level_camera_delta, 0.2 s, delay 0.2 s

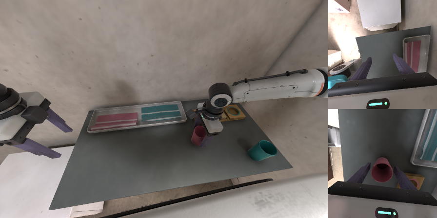R 174 486 256, 0 100 -1, -13 1 99, 89. L -349 352 162, 0 100 0, -14 0 99, 81. Base. Head -11 49. Camera 545, 0 75 66, 100 0 0

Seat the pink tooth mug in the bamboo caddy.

R500500500500500500460 L500500500 B500500500
